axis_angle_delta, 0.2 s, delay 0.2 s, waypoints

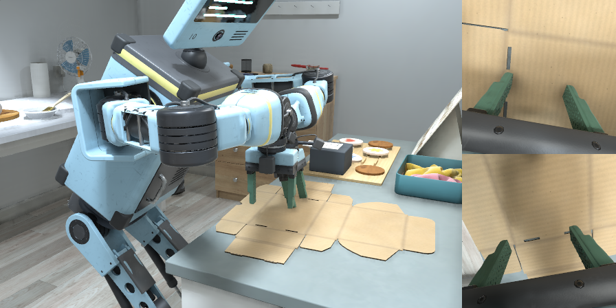R 399 -145 61, 3 0 -100, 100 0 3, 81. L 424 3 17, 27 -3 -96, -13 -99 0, 70. Base. Camera 682 -1106 447, -36 89 -27, 93 37 1

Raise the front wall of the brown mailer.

right position: 0.0 0.0 0.0; rotation: 0.85 0.38 -0.35 0.3
left position: 0.6 0.0 -0.8; rotation: 0.38 0.92 0.12 0.9
base: -0.7 0.3 -0.5
